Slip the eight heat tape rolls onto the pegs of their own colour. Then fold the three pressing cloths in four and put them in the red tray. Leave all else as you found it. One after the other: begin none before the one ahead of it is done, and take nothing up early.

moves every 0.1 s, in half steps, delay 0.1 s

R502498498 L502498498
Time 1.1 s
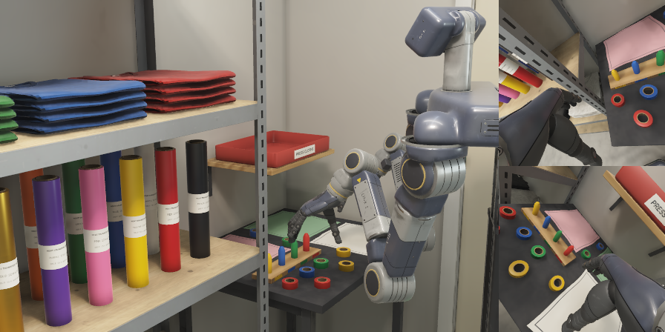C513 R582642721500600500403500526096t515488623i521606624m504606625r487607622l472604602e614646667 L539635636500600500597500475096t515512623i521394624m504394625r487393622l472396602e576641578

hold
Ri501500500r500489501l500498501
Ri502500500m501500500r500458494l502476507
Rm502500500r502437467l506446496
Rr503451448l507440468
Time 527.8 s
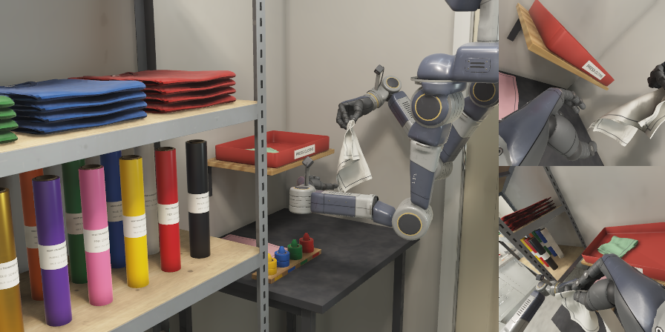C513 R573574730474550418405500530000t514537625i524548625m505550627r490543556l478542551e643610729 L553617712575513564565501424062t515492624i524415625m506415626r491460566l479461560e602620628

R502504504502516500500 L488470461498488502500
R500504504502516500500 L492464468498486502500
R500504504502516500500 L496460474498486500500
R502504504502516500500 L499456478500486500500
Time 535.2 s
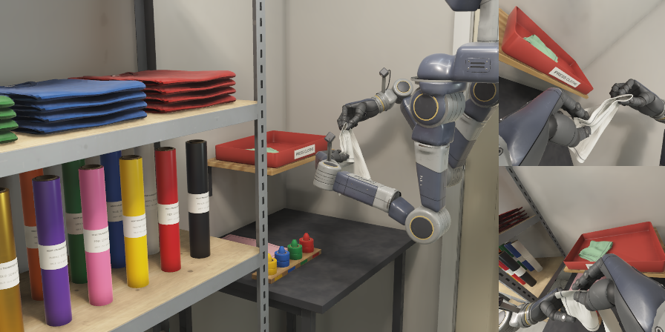C513 R572577733454553428416500554000t514537625i524548625m505550627r490543556l478542551e648614723 L568598721573504568568501427001t515464625i525451625m506446625r490460566l478461560e609621622

Lt500492499m500505500
Lt500495499m500505500
Lt500497499i498500500m500505500
Lt501488496i497505498m500504497r500500499l500500499
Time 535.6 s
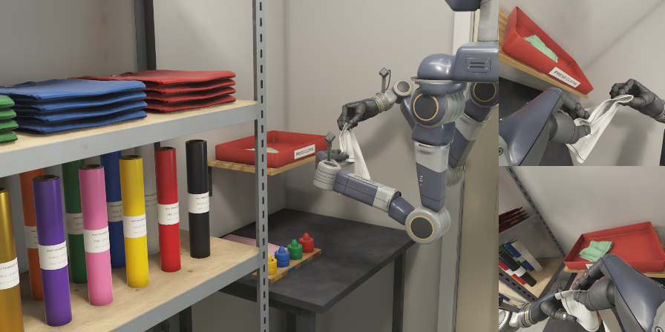C513 R572577733454553428416500554000t514537625i524548625m505550627r490543556l478542551e648614723 L568598721573504568568501427000t515463626i525450625m506449626r490460566l478461560e609621622

Lt502479493i496509497m499507495r500500497l501500497
Lt503473489i496512495m499510493
Lr500500497l501499497
Lr500500497
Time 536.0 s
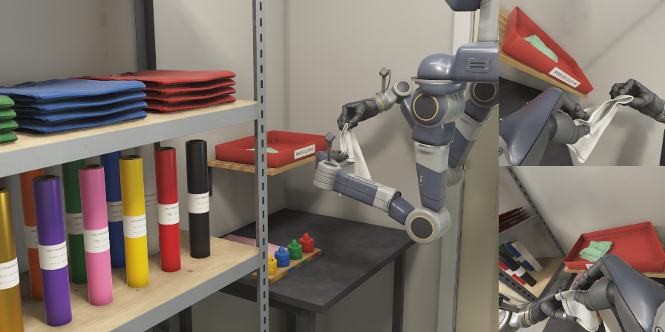C513 R572577733454553428416500554000t514537625i524548625m505550627r490543556l478542551e648614723 L568598721573504568568501427000t515462625i523450626m507449626r490460563l479461557e609621622

Lt503475490l500500498
Lr500500497l500500498
Ll500500498
Lr500499497l500499498
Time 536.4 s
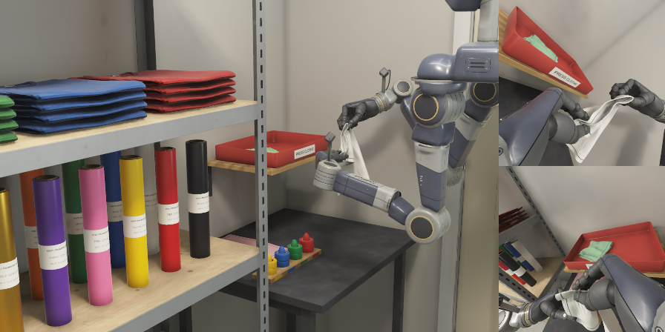C513 R572577733454553428416500554000t514537625i524548625m505550627r490543556l478542551e648614723 L568598721573504568568501427000t515461625i524450626m507449626r490460560l479460554e609621622

R502500500 L502498498498500502500l500499498
R504506500498500500500 L500498496492498506500l500499498
R504510502496502502500 L498496494487498513500r500499499
R504514502494502504500 L498494492483498517500l500499499
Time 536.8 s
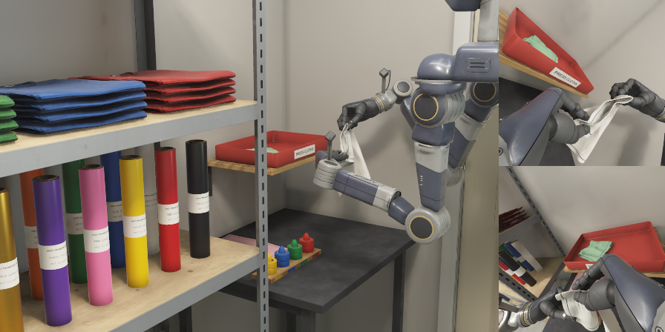C513 R572578734454552428416500554000t514537625i524548625m505550627r490543556l478542551e650615722 L568598720572509569569500428000t515461625i524450626m507449626r490459557l478459552e608621623

R506514502494502504500 L495494490479496519500r499499499
R506516502494502504500 L495494490479496519500r499499499
R506514504494502504500 L494494492479496519500r500499499
R506516504492502504500 L494494492479496521500
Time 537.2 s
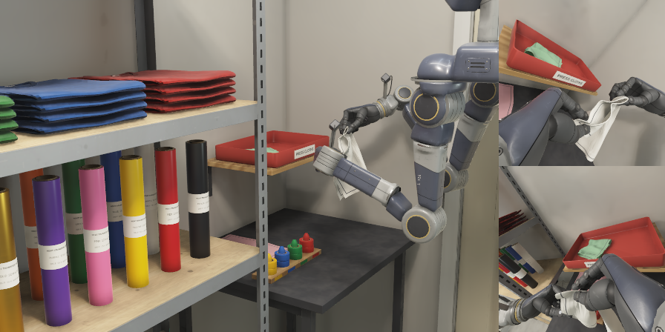C513 R573581734451547427417500555000t514537625i524548625m505550627r490543556l478542551e654617719 L567598719568529568571500429000t515461625i524450626m507449626r490458556l478458551e606621625

R504516504492502504500 L496494492479498521500
R506516504494502504500 L496492492479498519500
R506516502494500504500 L496492492479496519500
R506516502492500504500 L497494490479496521500
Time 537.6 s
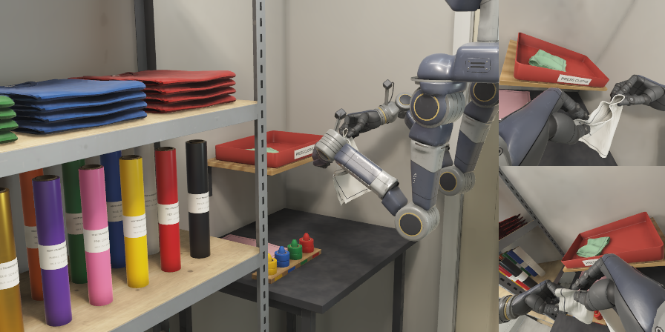C513 R573584735449541425417500556000t514537625i524548625m505550627r490543556l478542551e658618715 L564598717560549563573500431000t515461625i524450626m507449626r490457556l478458551e602620628

R506516504492502504500 L500496492477498521500
R506516504494502504500 L500494494477498519500
R506518502494502504500 L500492496479496517500
R504518502494502504500 L500490498479496519500
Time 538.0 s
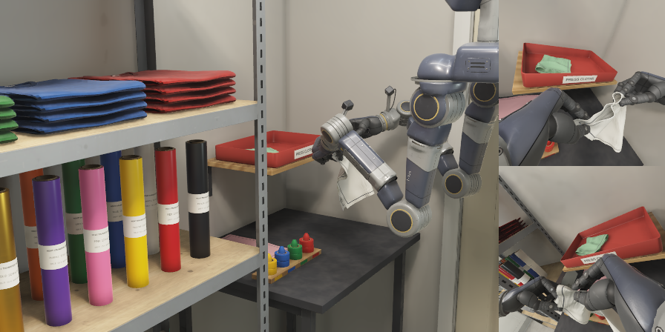C513 R574588736447536423418500557000t514537625i524548625m505550627r490543556l478542551e661620712 L564597716550567555574500433000t515461625i524450626m507449626r490457556l478458551e598619633

R504518500494502504500 L500488498477498519500
R504518498492502504500 L500488500477496517500
R502518498492502504500 L500490500477496517500
R502518498494502504500 L502490500477498519500
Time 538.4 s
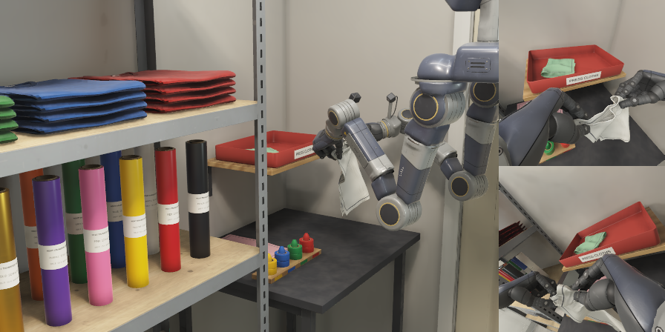C513 R575592736445530422419500558000t514537625i524548625m505550627r490543556l478542551e665620709 L563596715538582544576499435000t515461625i524450626m507449626r490457556l478458551e592616639

R504516500494502504500 L500490502477498519500
R506518500494500504500 L500492502477496517500
R504518500494500504500 L498492500477496517500
R504516498494502504500 L500490500477496517500
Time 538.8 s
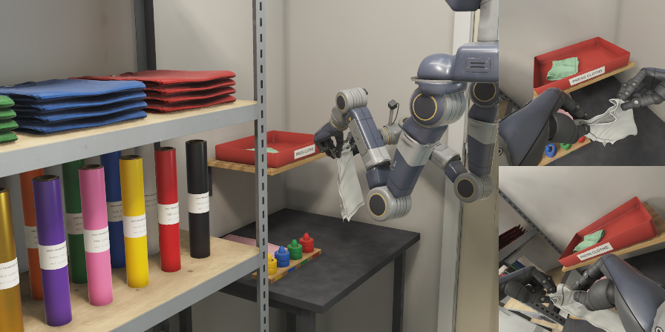C513 R575596736443524421419500559000t514537625i524548625m505550627r490543556l478542551e668621706 L562595715525592530578499437000t515461625i524450626m507449626r490457556l478458551e587612646

R504514498494502504500 L500490500479498517500
R504514498494502504500 L500490498481498515500
R504514498496502504500 L500492498485498513500
R504510500498500502500 L500494498489498511500
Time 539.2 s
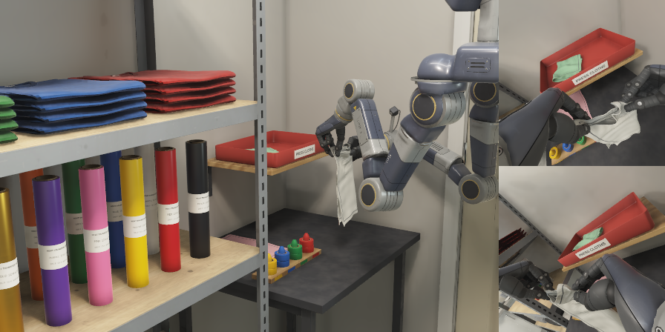C513 R575599736441519421420500560000t514537625i524548625m505550627r490543556l478542551e671621704 L561593715512598516579500439000t515461625i524450626m507449626r490457556l478458551e584609651

R502506500498500500500 L498496498492498506500
R502502502
hold
hold
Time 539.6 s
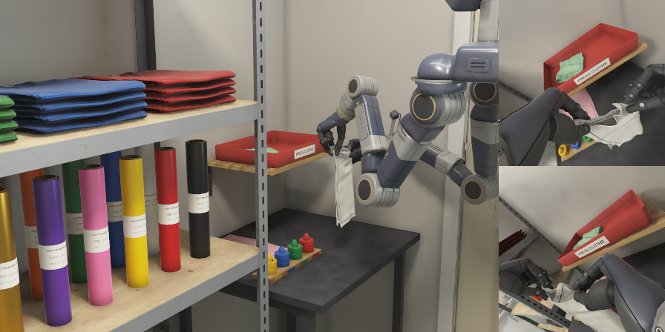C513 R575600736441517421420500560000t514537625i524547625m505551627r490543556l478542551e671621704 L561593715508599511580500440000t515461625i524450626m508449626r490457556l478458551e583608652

L500498496500500500500
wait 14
Rt503523491i497493497m500488493r500500501
Rt502508496i500506501m501502497r500500503l500499501
Rt501489499i501521502m500521500r500496506l501498506
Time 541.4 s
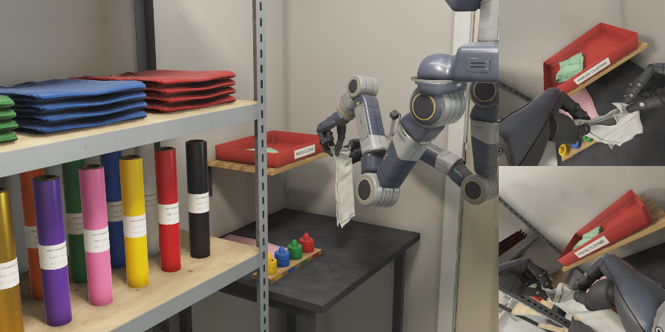C513 R575600736441517421420500560000t514537625i524547625m509551627r490543556l478541551e671621704 L561593715508599511580500440000t515461625i524450626m508449626r490457556l478458551e583608653

Rt501481500i501526502m499521499r500497508l500498505
Rt500479501i500523499m498521499l500499503
Rt500488500m499509498r500500504l500500502 L502498498
Rt500496500i499505499
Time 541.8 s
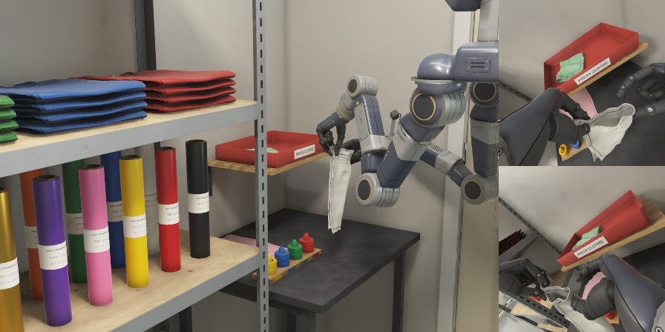C513 R575600736441517421420500560040t515519625i524574626m507575626r490540565l478539556e671621704 L561593715508599511580500440000t515461625i523450626m508449626r490457556l478458551e583608653

Rt500499500l501500502
hold
Rm500500501l500500502
hold
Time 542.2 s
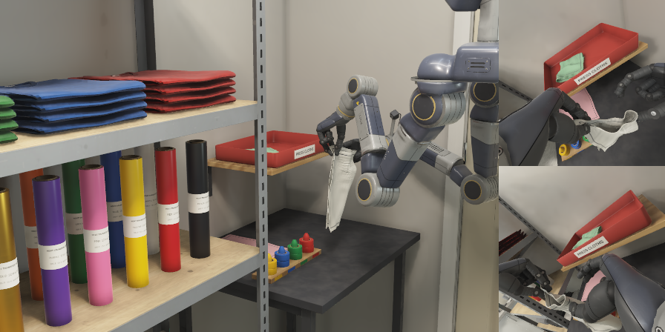C513 R575600736441517421420500560044t515517625i523577626m506576625r490540566l479539558e671621704 L561593715508599511580500440000t515461625i523450626m508449626r490457556l478458551e583608653

Rl500500501
hold
hold
R504500504
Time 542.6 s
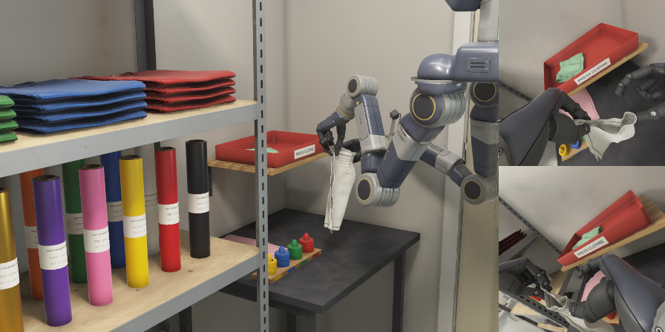C513 R575600736441517421420500560044t515517625i523577626m506576626r490540566l478539559e671621704 L561593715508599511580500440000t515461625i523450626m508449626r490457556l478458551e583608653

R509502511
R513504519
R517504523
R522500525
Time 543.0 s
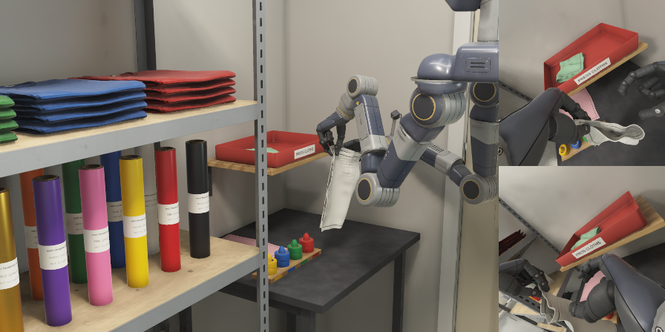C513 R577601739441517421420500560044t515517625i523577626m506576626r490540566l478539560e670621705 L561593715508599511580500440000t515461625i523450626m508449626r490457556l478458551e583608653

R522500525
R519500523
R515500519
R513500515
